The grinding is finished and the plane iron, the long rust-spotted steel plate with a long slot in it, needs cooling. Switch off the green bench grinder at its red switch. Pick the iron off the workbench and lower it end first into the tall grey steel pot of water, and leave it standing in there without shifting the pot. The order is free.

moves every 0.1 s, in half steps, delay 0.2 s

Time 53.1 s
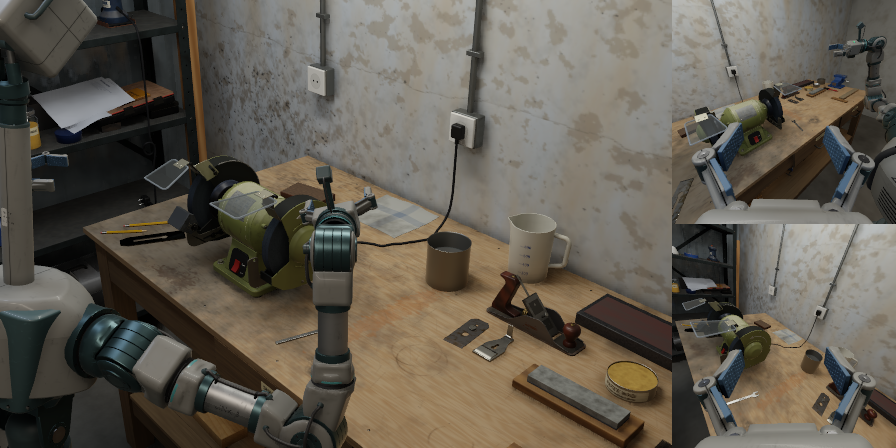C527 R504647567505508600597474497096e493719494 L357659627600508503503510401096e278724654

R496496499 L496498499
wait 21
L500500508499498501469
L506506520499496504460
L513512535496492510460
L518516551494488514460
L523522570492484517460
L529530582492482520460
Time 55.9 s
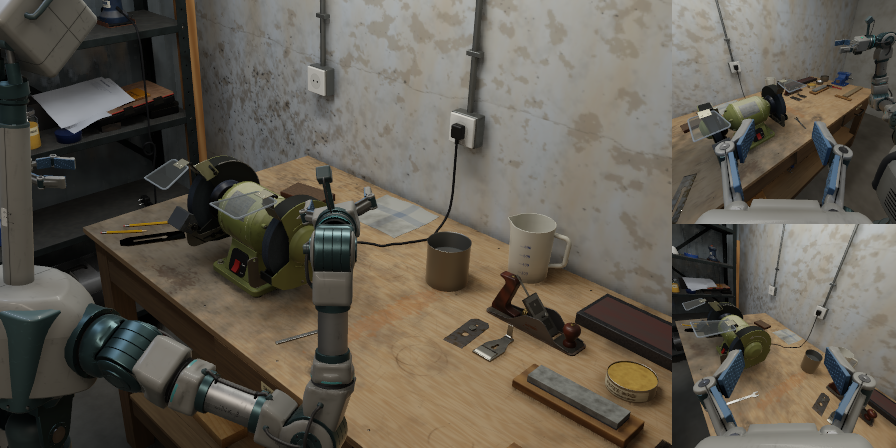C527 R504647567505508600597474497096e493719494 L359662633599513508507508401052e277723654

L535536584490480521471e510488507
L538540579490480521500e520490511
L545548563493482518500
L549556548495484517500
L554566528494488514500
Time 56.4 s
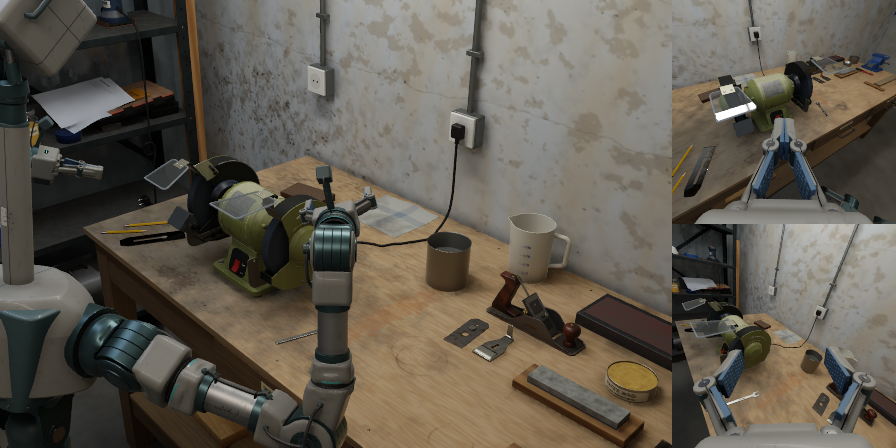C527 R504647567505508600597474497096e493719494 L370672654592533521521502402000e280721656

L558574512496490510500
L562578502497490509500
L565578496497490509500
L566580495497492509500
L566582495496492507500
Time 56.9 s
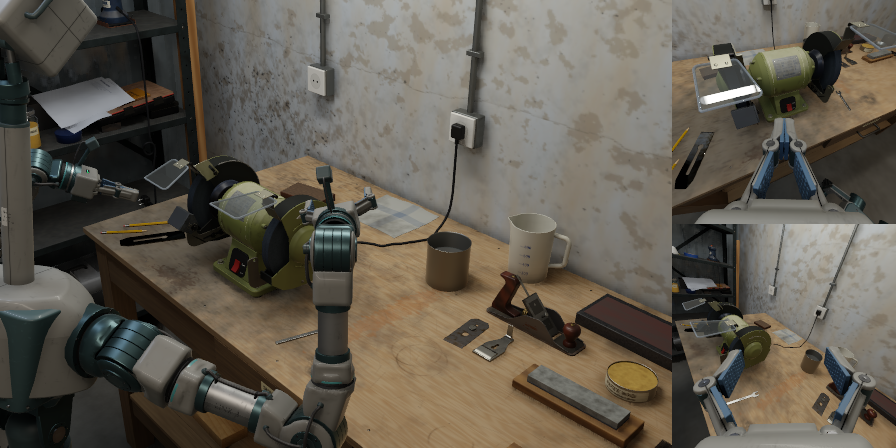C527 R504647567505508600597474497096e493719494 L386692660585545528531501405000e289727657

L566582495494492509500
L565580494497492509500
L565578496497492509500
L565576499496494507500
L564570504497496506500
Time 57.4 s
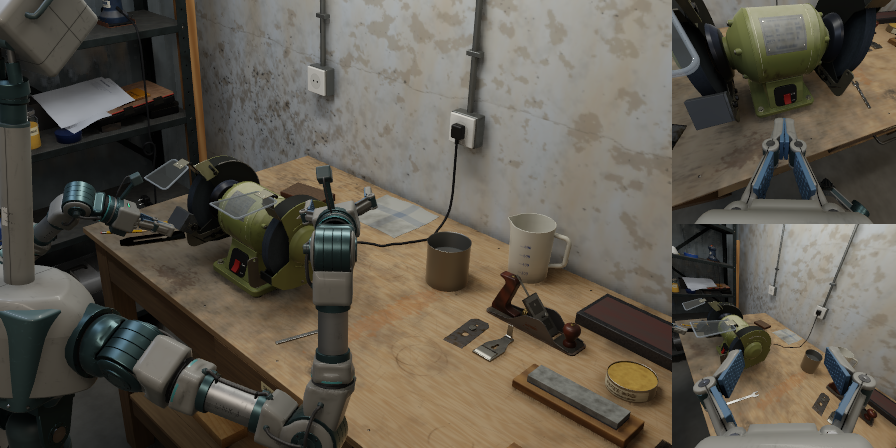C527 R504647567505508600597474497096e493719494 L407717659578554533539500408000e304737656

L561564506499496504500
L558556512499496501500
L555548518
L547536518
L536526515
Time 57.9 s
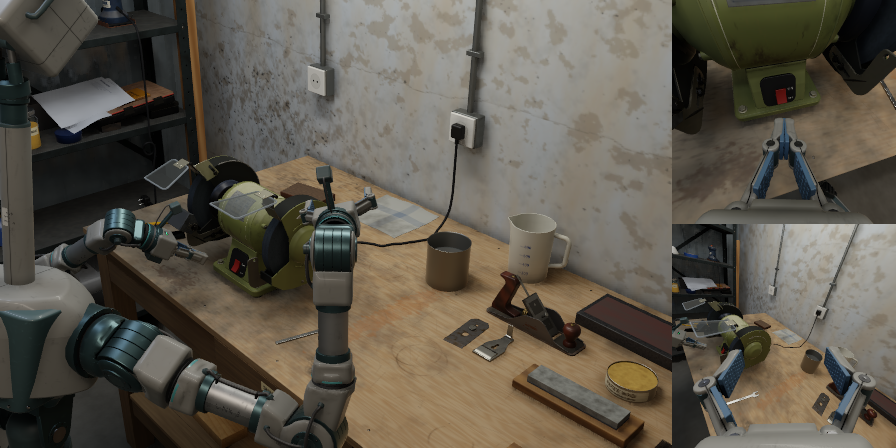C527 R504647567505508600597474497096e493719494 L424735662574557534542500409000e316744652

L523516511
L514508506
L506502503500500500500
hold
hold
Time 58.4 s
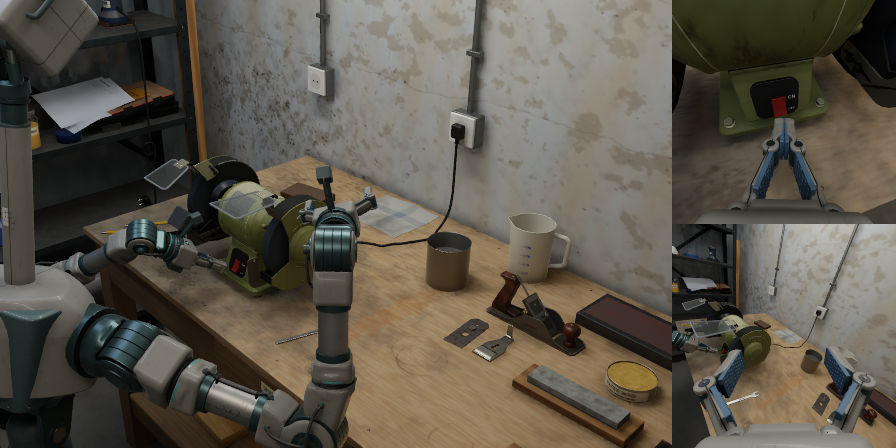C527 R504647567505508600597474497096e493719494 L430740665574557534542500409000e320746651

hold
hold
hold
L494494497
hold
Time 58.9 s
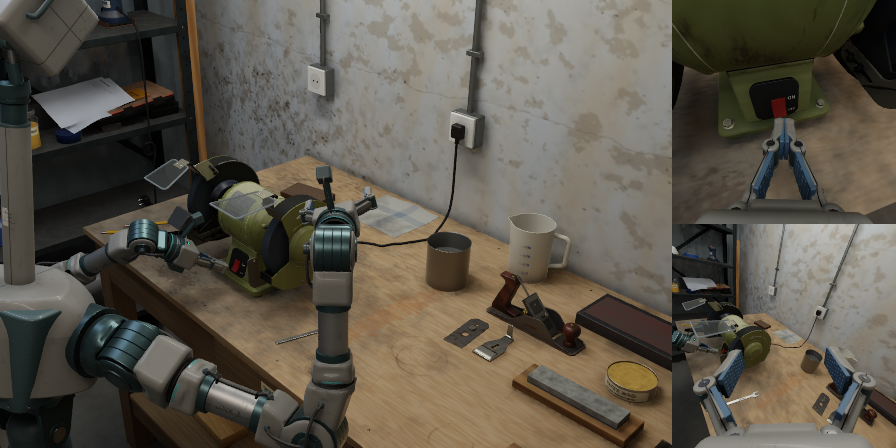C527 R504647567505508600597474497096e493719494 L430740665574557534542500409000e320746651

hold
hold
hold
hold
hold
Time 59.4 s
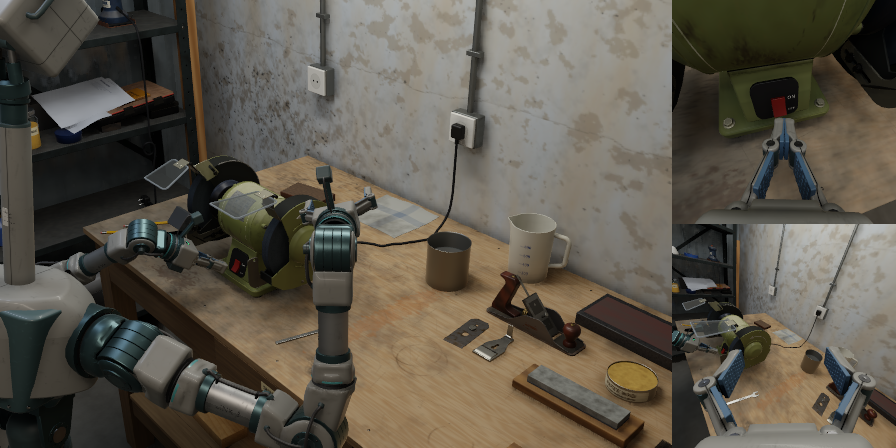C527 R504647567505508600597474497096e493719494 L430740665574557534542500409000e319746651

hold
hold
hold
hold
hold
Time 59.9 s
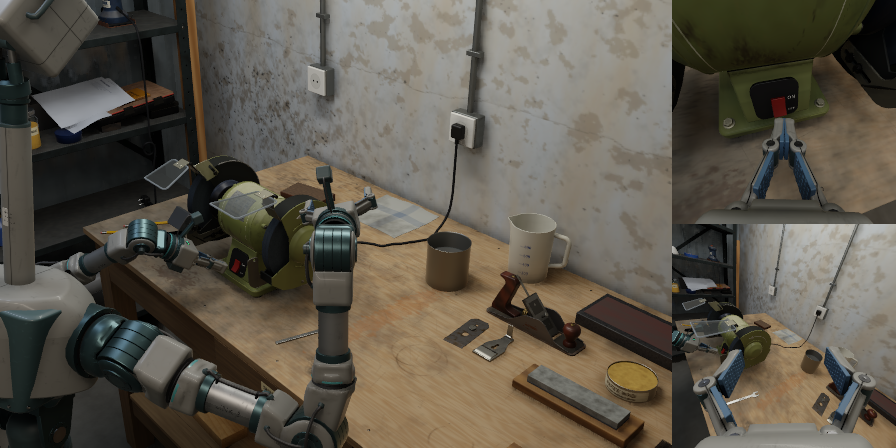C527 R504647567505508600597474497096e493719494 L430740665574557534542500409000e319746651

L501500501
L503504503
L504506504
L504506504
L504506501
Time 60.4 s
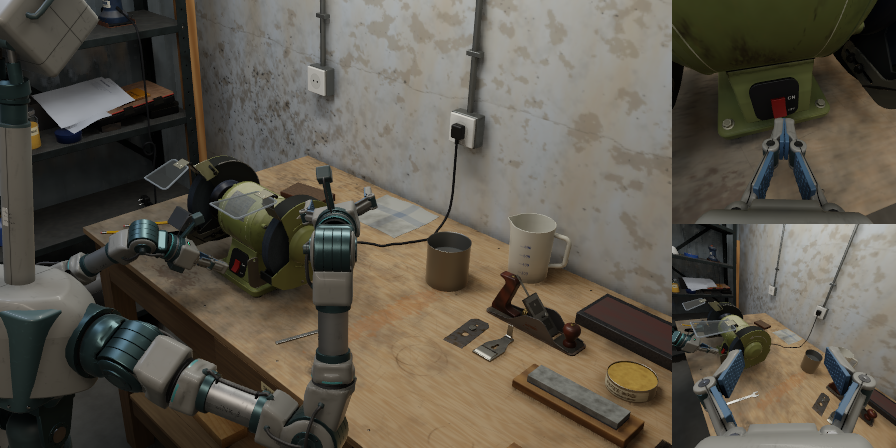C527 R504647567505508600597474497096e493719494 L431741665574557534542500409000e320746650

L504504501
L503504503
L504504504
L506504503
L506502503
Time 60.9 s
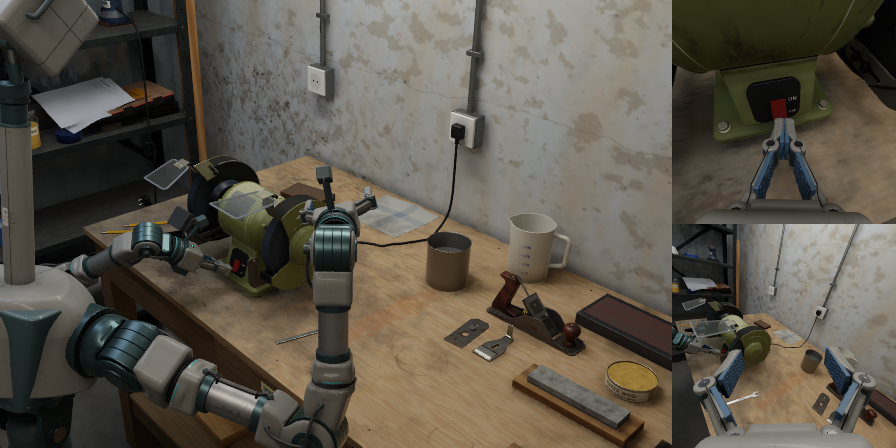C527 R504647567505508600597474497096e493719494 L433743666574557534542500409000e321747650

L506502503
L506502503
L506504503
L507504504
L509504503
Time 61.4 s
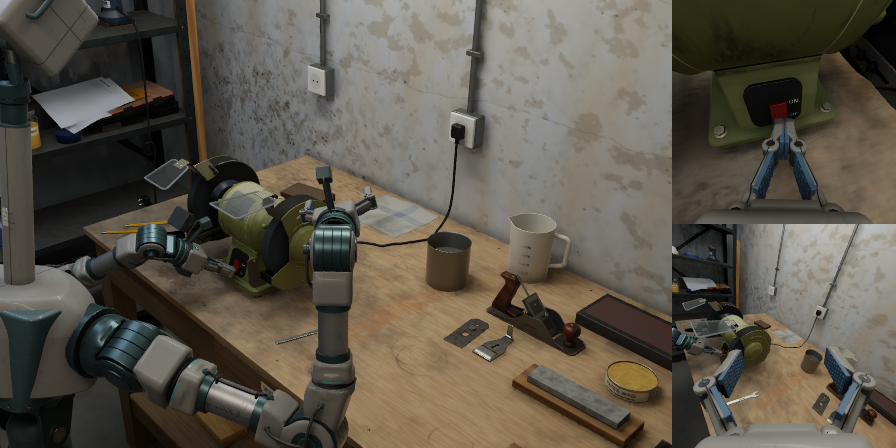C527 R504647567505508600596474497096e493719494 L435744667574557534542500409000e322747649

L510506504
L500498500
hold
L500498500
hold
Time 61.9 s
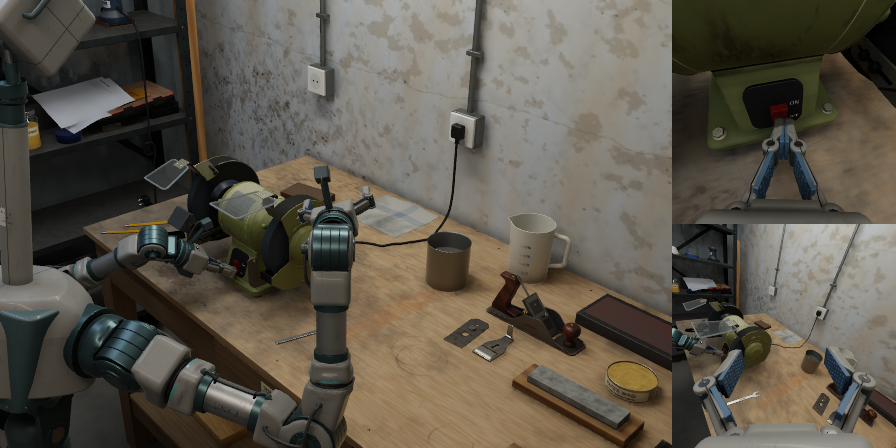C527 R504647567505508600596474497096e492719494 L435745667575557534542500409000e323747649

hold
hold
L487488493500500500500
L474478486
L477482489
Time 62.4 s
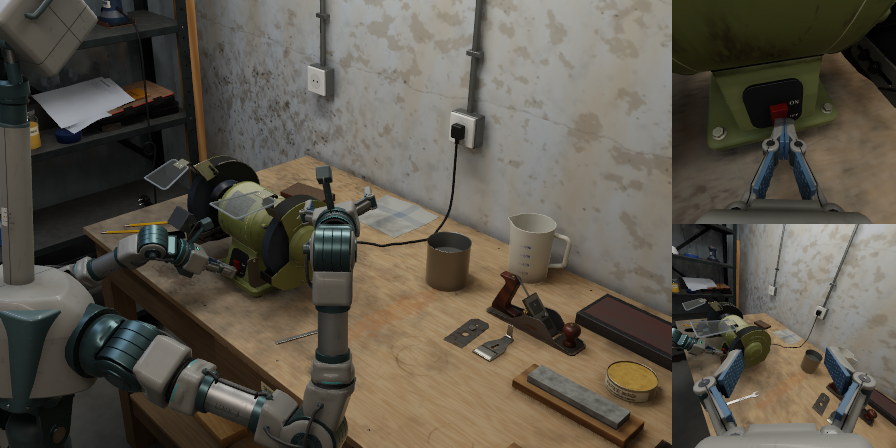C527 R504647567505508600597474497096e493719494 L435745667574557534542500409000e322747649

hold
hold
hold
hold
hold
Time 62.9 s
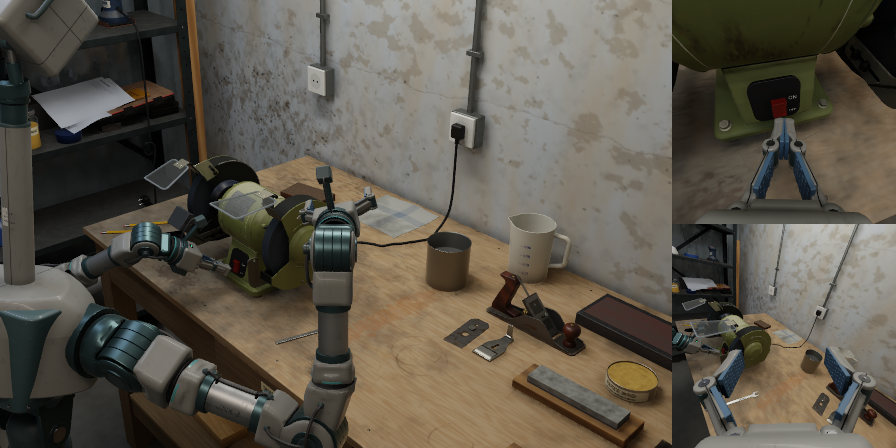C527 R504647567505508600597474497096e493719494 L432742666574557534542500409000e320747650

hold
hold
hold
hold
hold
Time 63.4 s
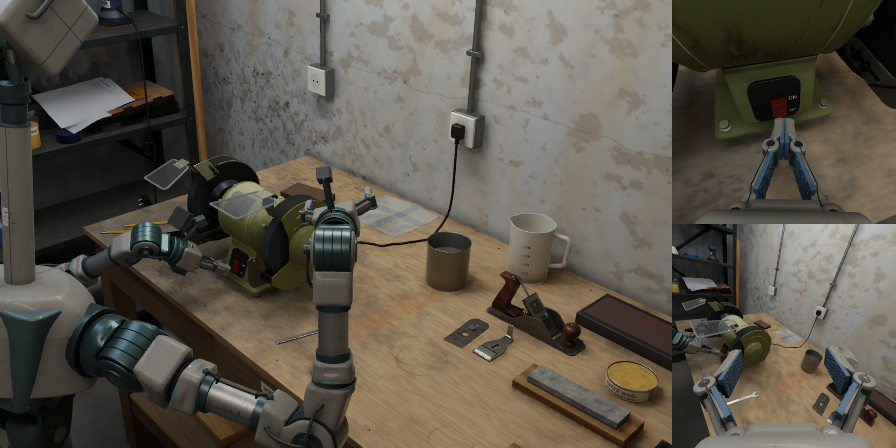C527 R504647567505508600597474497096e493719494 L432742666574557534542500409000e320747650

hold
hold
hold
hold
hold
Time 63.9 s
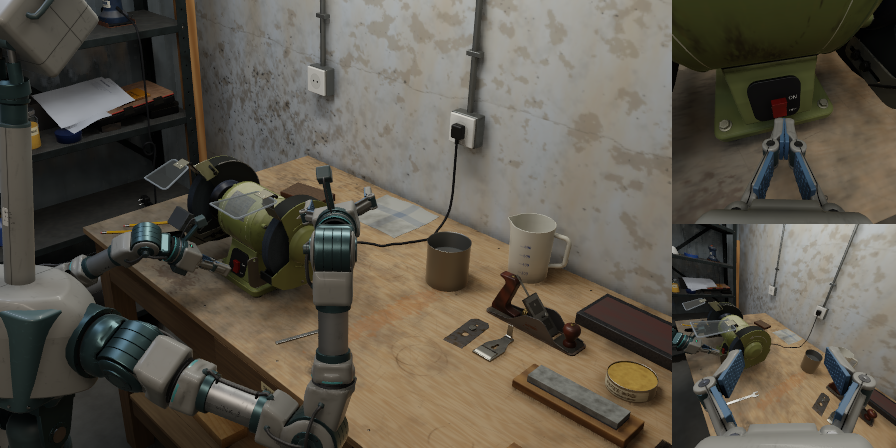C527 R504647567505508600597474497096e493719494 L432742666574557534542500409000e320747650

hold
hold
hold
hold
hold
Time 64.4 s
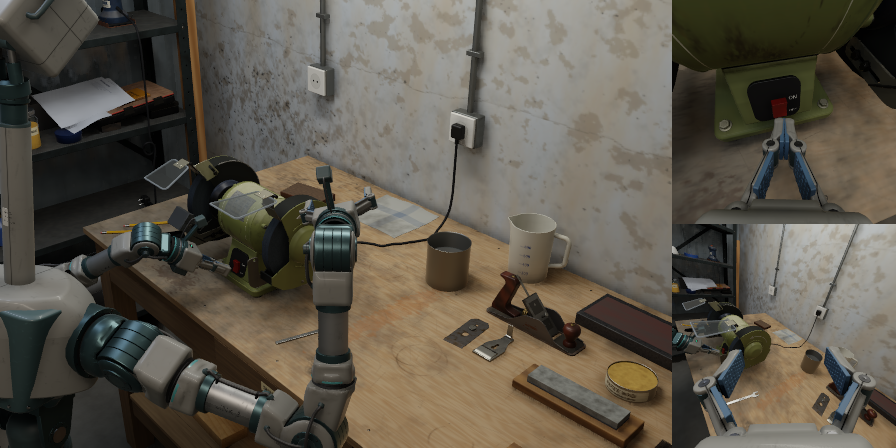C527 R504647567505508600597474497096e493719494 L432742666574557534542500409000e320747650

hold
hold
hold
hold
hold
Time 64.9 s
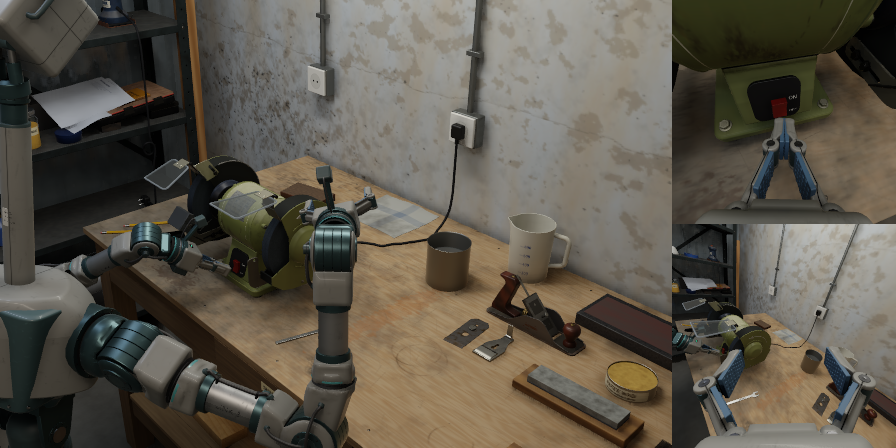C527 R504647567505508600597474497096e493719494 L432742666574557534542500409000e320747650

hold
hold
L496494499
L490490496
L482484493500500500514
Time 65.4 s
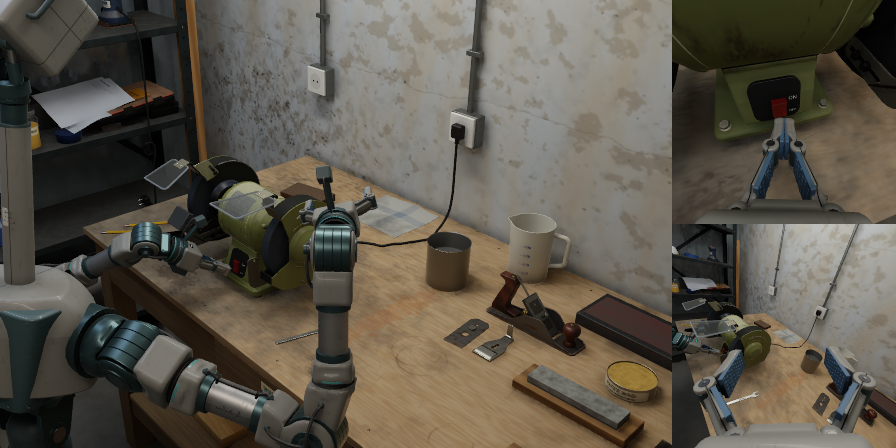C527 R504647567505508600597474497096e493719494 L432742665574557534542500409000e320747650

L469476486500500500511
L455468484500500500535
L438464484499502501500
L423464487500502503540
L411468494499504504531
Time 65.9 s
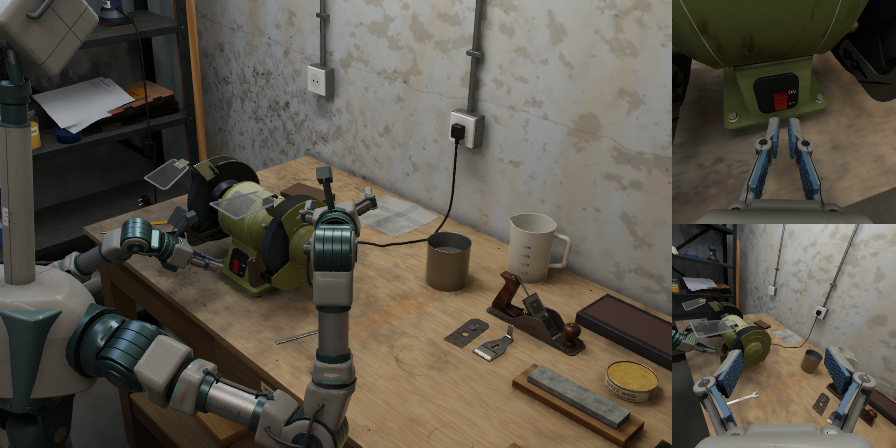C527 R504647567505508600597474497096e493719494 L424737663574557534542500409021e313745652

L405474502497504506521
L403480511496506507500
L404486521496506507500
L410490535497506509500
L417494548497506509500
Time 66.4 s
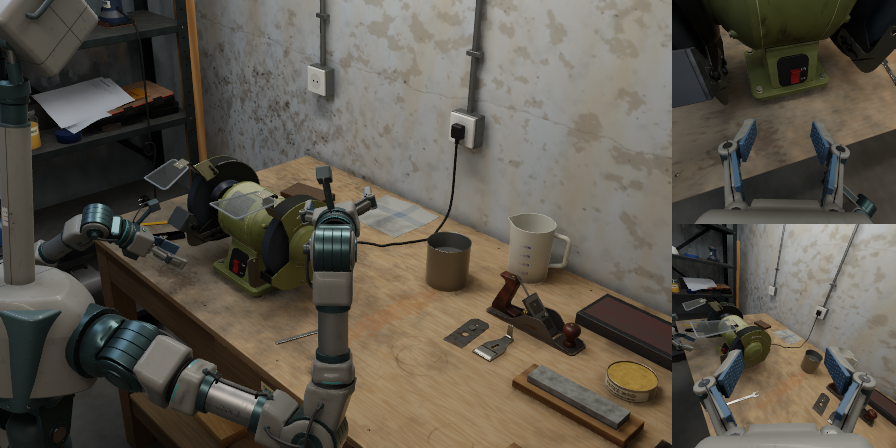C527 R504647567505507600597474497096e493719494 L400730663573561530538500408069e291739652

L429498562497504506500
L436502571499504504500
L443502581499504504500
L446502587499502504500
L447504588499502504500
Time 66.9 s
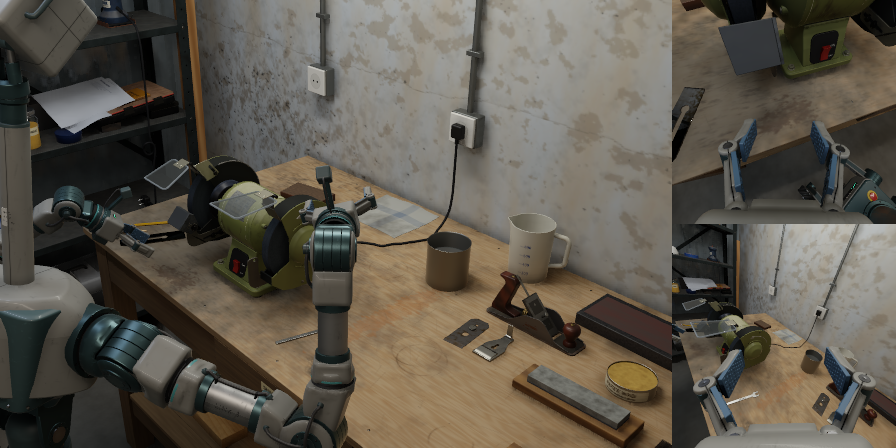C527 R504647567505508600596474497096e493719494 L379730682571566525533501406069e274733648

L449504587
L449506587500502503500
L447506588499502504500
L450506588499502504500
L454508581
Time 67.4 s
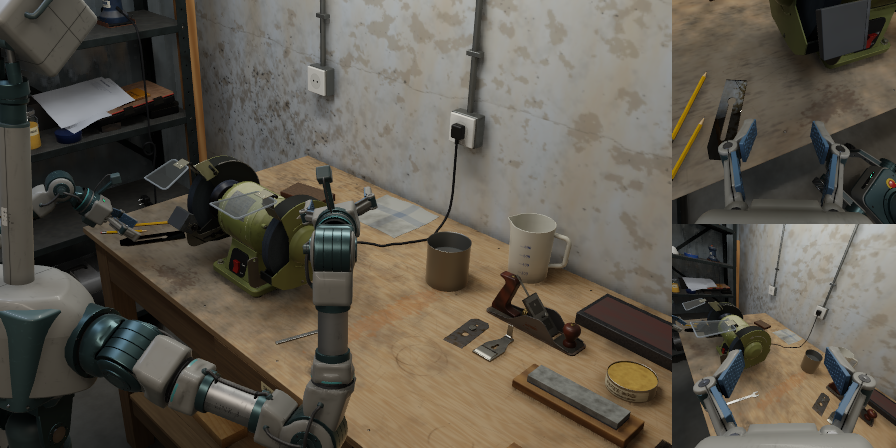C527 R504647567505508600597474497096e493719494 L365732706569569522531500405069e272729649

L467514568500500503500
L479522558500500503500
L495534542
L507540530501500501500
L514538517
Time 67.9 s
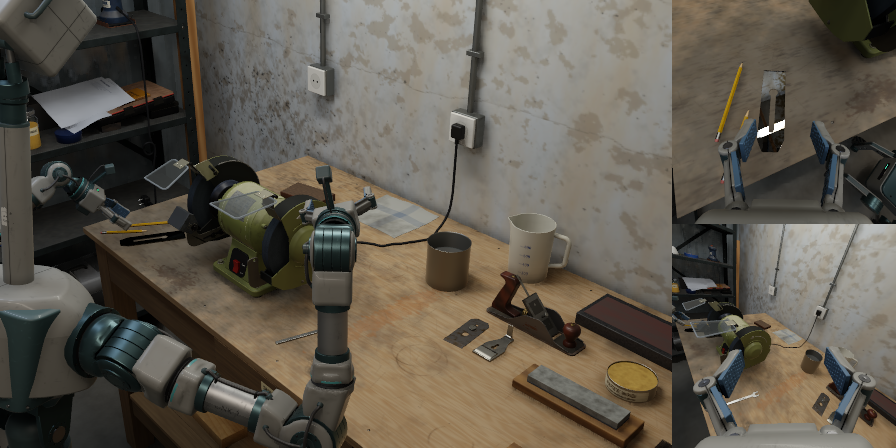C527 R504647567505508600597474497096e493719494 L358736724568570520529499404069e278728652

L518532507
L513524501
L508514500
hold
hold
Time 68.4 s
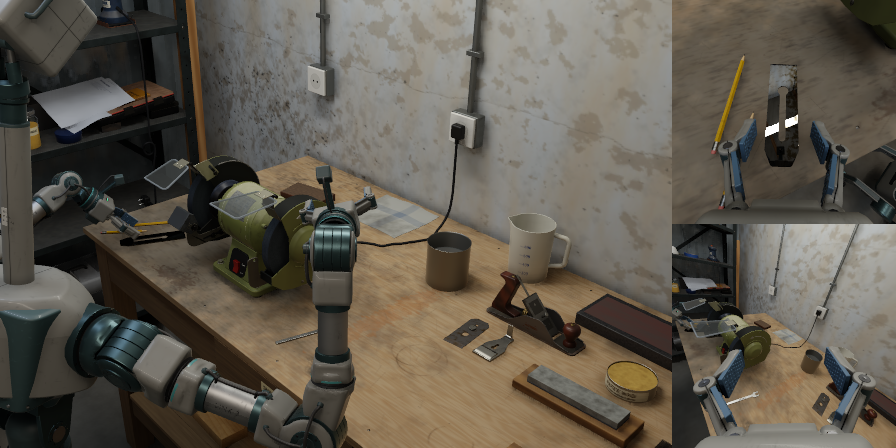C527 R504647567505508600597474497096e493719494 L362746727568571520529500404069e282731653

hold
hold
hold
hold
hold
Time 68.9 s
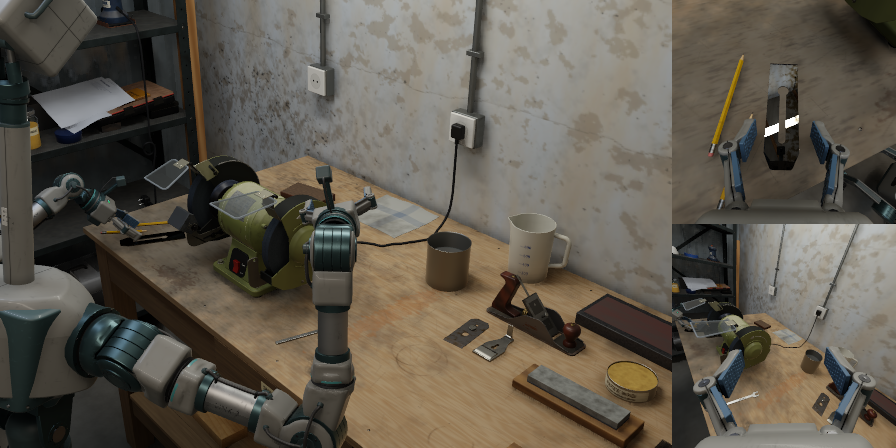C527 R504647567505508600596474497096e493719494 L362746727568571521529500404069e282731653

hold
hold
hold
L496498499
L496502499
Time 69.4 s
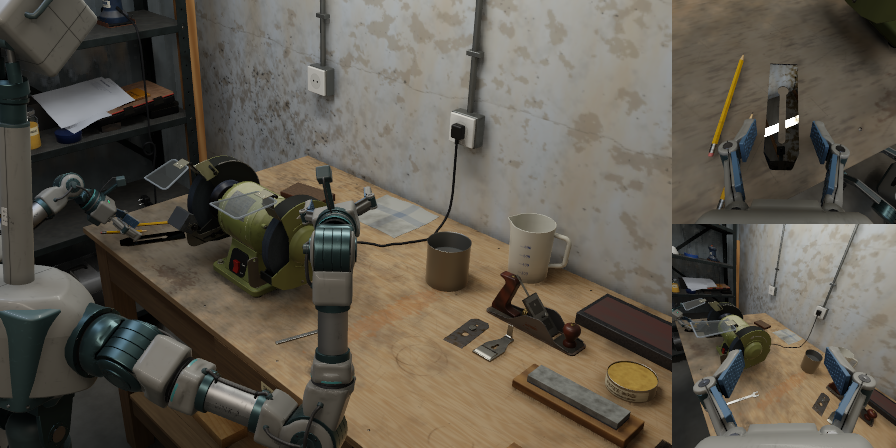C527 R504647567505508600597474497096e493719494 L362746727568571521529500404069e282731653

L496506499500498500500
L494508497
L493508499
L493508499
L496508499
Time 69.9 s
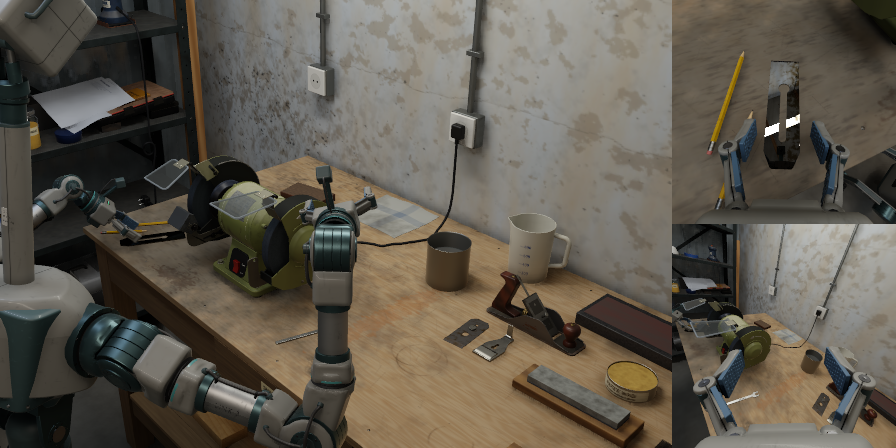C527 R504647567505508600597474497096e493719494 L361748727567571521530500405069e281732652

L496508499500498500500
L496508499
L497508497
L499508499
L499508499
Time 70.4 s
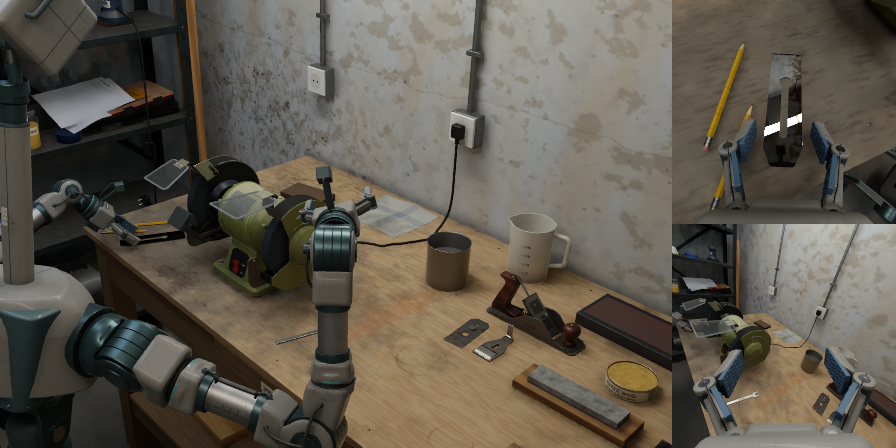C527 R504647567505508600597474497096e493719494 L360751727567571522531500405069e280733651

L499508499
L499498499
hold
hold
hold
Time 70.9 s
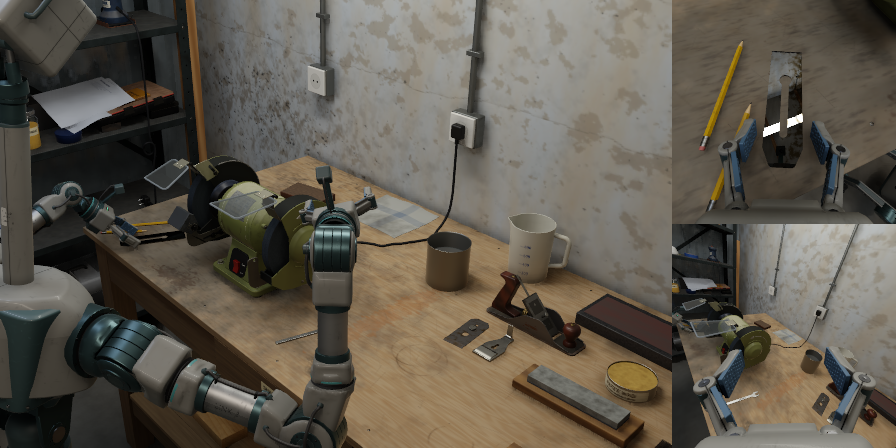C527 R504647567505508600597474497096e493719494 L360752727567571522531500405069e280733651

hold
hold
L497498500500500500460
L497498500500500500460
L499498499500500500460
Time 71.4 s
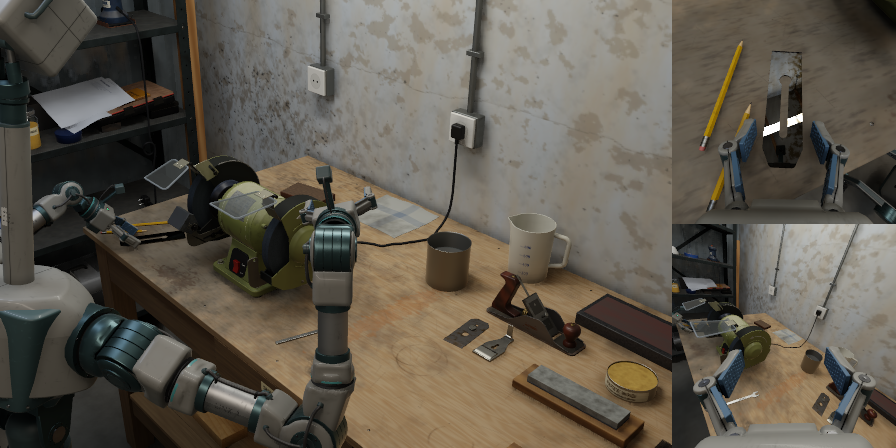C527 R504647567505508600597474497096e493719494 L360752727567571522531500405069e280733651

L499500499501500501460
L499502499501500501490
L499502499500500500490
L499500499500500500490
L499492499
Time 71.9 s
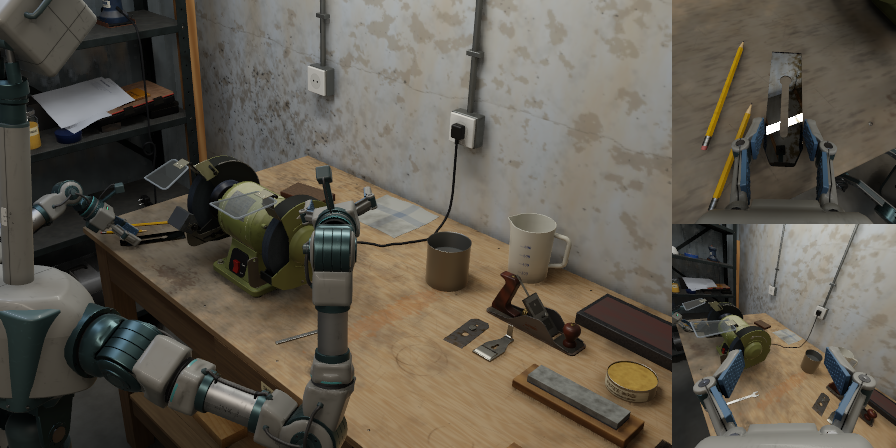C527 R504647567505508600597474497096e493719494 L360751727567571522531500405050e280733651

L499482499
L499468499
L497464500
L497466500
L497476497
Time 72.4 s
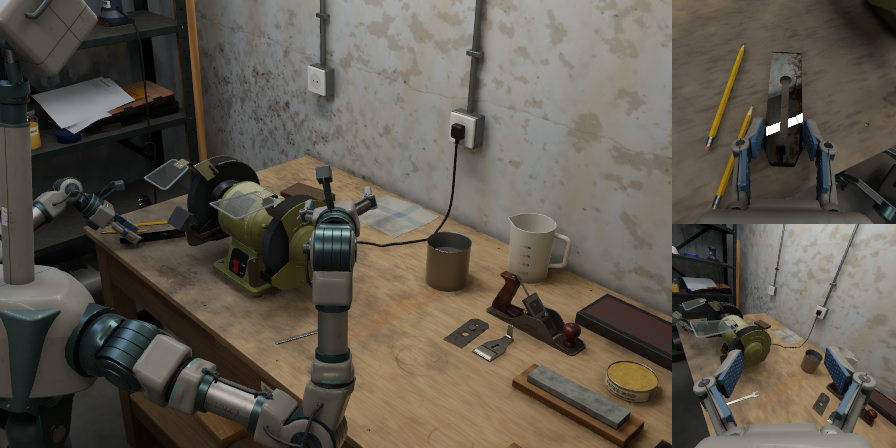C527 R504647567505508600597474497096e493719494 L360746727567571522531500405050e280731652

hold
L499494499
hold
hold
hold
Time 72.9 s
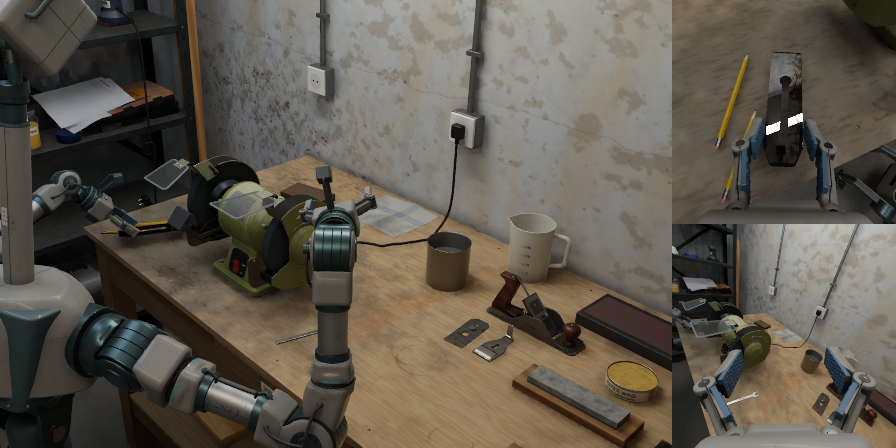C527 R504647567505508600597474497096e493719494 L360744727567571522531500405050e281730653

hold
hold
hold
hold
hold
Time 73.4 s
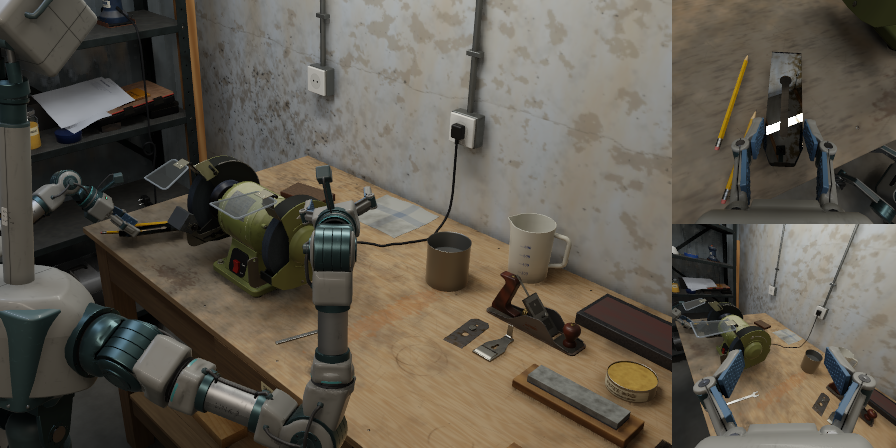C527 R504647567505508600597474497096e493719494 L360744727567571522531500405050e281730653

hold
hold
hold
hold
hold
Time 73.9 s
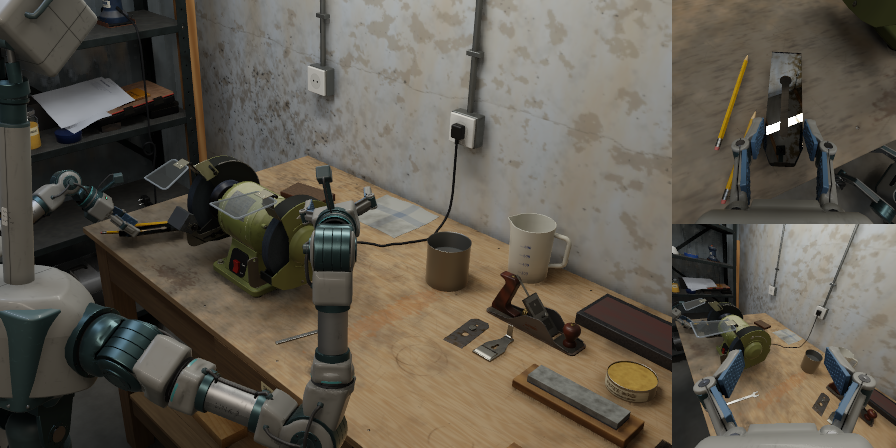C527 R504647567505508600597474497096e493719494 L360744727567571522531500405050e281730653

hold
hold
hold
hold
hold
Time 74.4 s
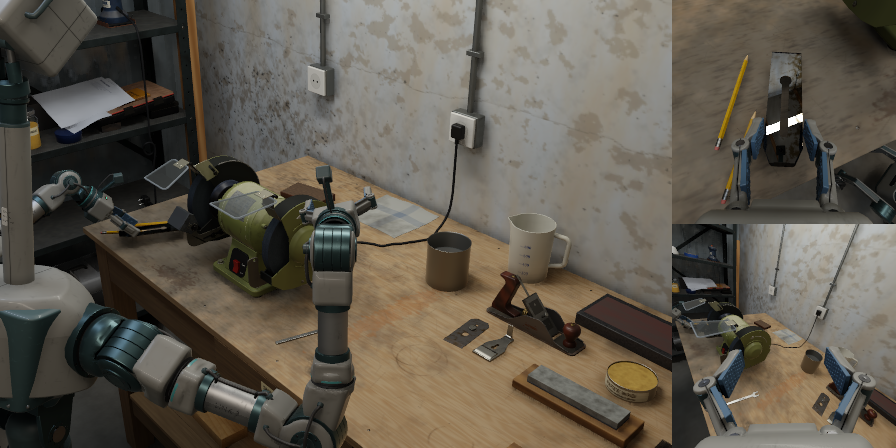C527 R504647567505508600597474497096e493719494 L360744727567571522531500405050e281730653

hold
hold
hold
hold
hold
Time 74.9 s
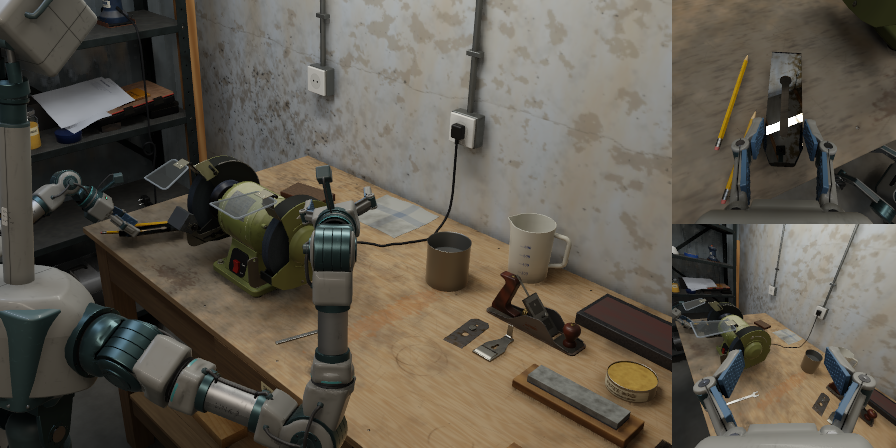C527 R504647567505508600597474497096e493719494 L360744727567571522531500405050e280730653

hold
hold
hold
hold
hold
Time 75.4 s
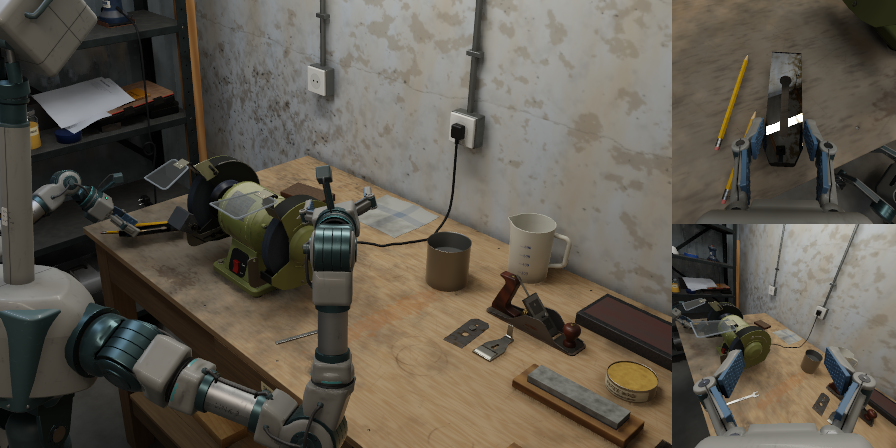C527 R504647567505508600597474497096e493719494 L360744727567571522531500405050e281730653

L494492500501502501500
L492488503504502504500
L487480507506502508500
L483474511509504514500
L478464517513506518500
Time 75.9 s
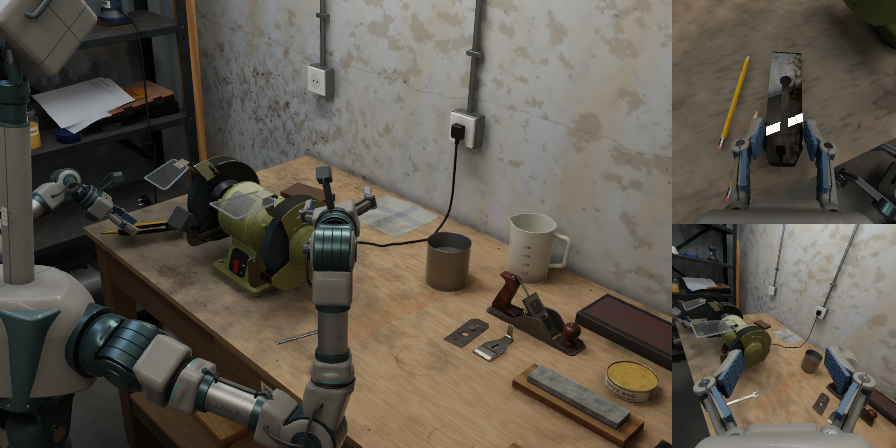C527 R504647567505508600597474497096e493719494 L359743728565572522530503405050e281728654

L475458520516506521500
L469452523517506525500
L468448524519508530500
L468448524519508530500
L466450523520508528500
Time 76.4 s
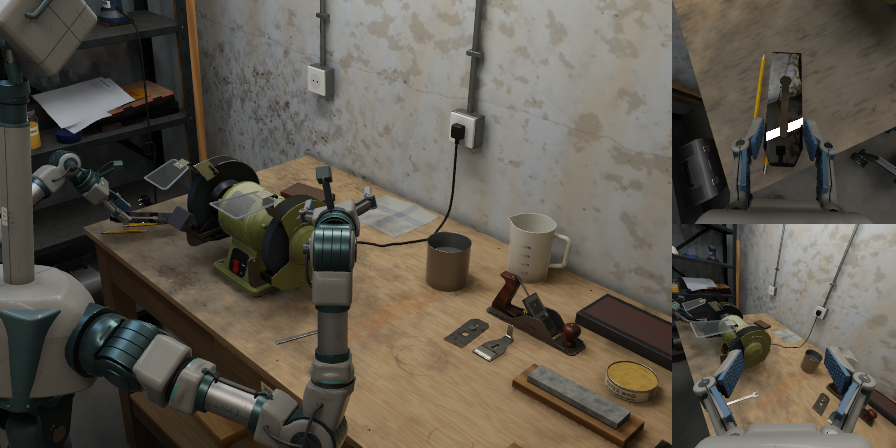C527 R504647567505508600596474497096e493719494 L352731735549582530520523405050e284718658

L466452523520508528500
L468454522519508530500
L469458520520508531500
L469462517522508529500
L469462517520508528500
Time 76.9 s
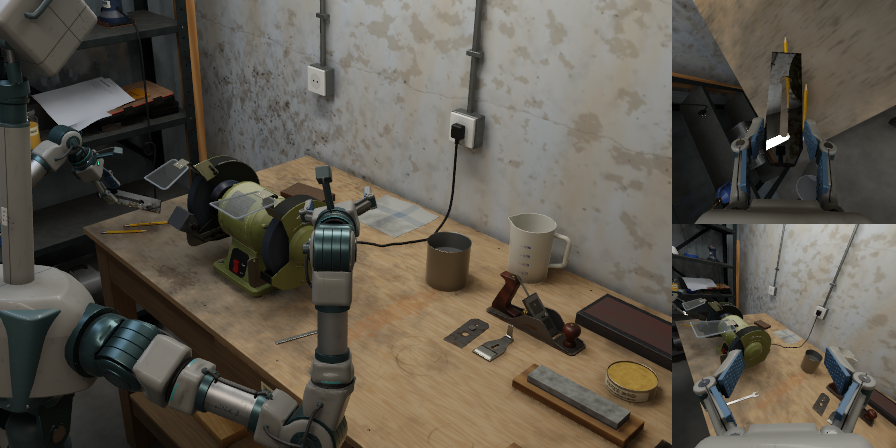C527 R504647567505508600597474497096e493719494 L344720741527586542502543410050e287708660

L470464516519508530500
L473468513519508530500
L475472512520508528500
L476476510519508527500
L480478509516506524500
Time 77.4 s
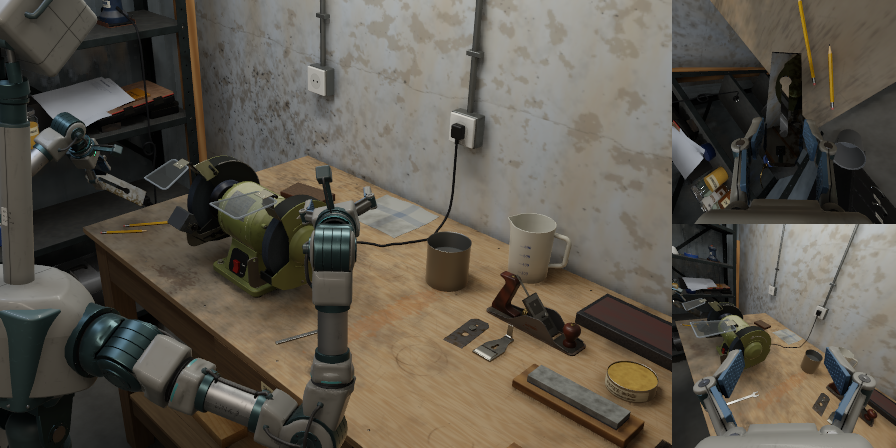C527 R504647567505508600597474497096e493719494 L337712746509583555483556419050e286703660

L484482504514506520500
L489486503510504515500
L490490502507502510500
L493492501504502507500
hold
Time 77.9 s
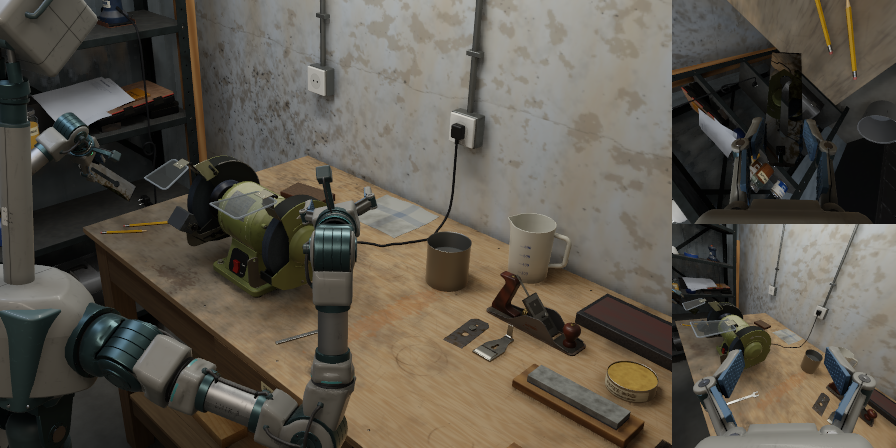C527 R504647567505508600596474497096e493719494 L333708748497576565468561427050e285701660

hold
hold
hold
hold
hold
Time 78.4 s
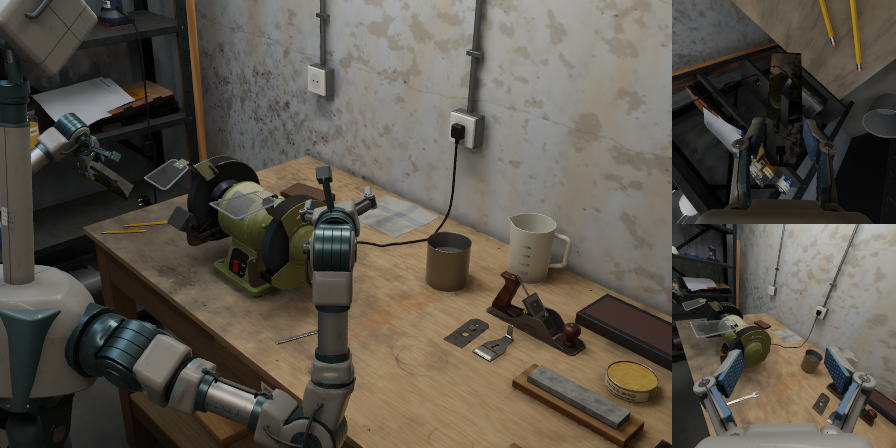C527 R504647567505508600597474497096e493719494 L333708748496575566466561428050e285701660

hold
hold
R497494497 L497494497
R496488496e500492500 L497486497e504494499
R496478496e500484500 L497476497503500500500e504482499
